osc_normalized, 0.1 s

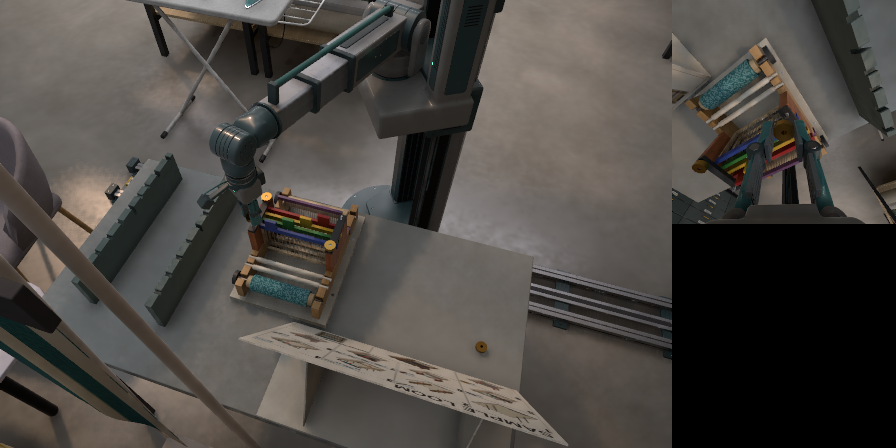R 539 475 212, -1 0 -100, 46 -89 0, 25. Base. Camera 491 1189 1109, -13 -58 -81, -97 22 -1

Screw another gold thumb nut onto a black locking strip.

[-0.003, -0.001, -0.007, 0.000, 0.000, 0.000, 0.99, 0.000, 0.000, 0.000]
